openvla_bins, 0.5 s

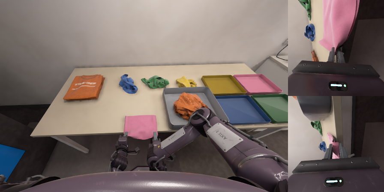R 74 266 700, 0 -47 88, 1 88 47, 20. L -122 265 708, 0 -31 95, 1 95 31, 7. Base. Head 0 50. Camera 725, -1 -64 -77

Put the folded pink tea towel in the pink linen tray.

127 131 126 128 128 128 38 128 128 128 128 128 128 14 128 128 128 128 128
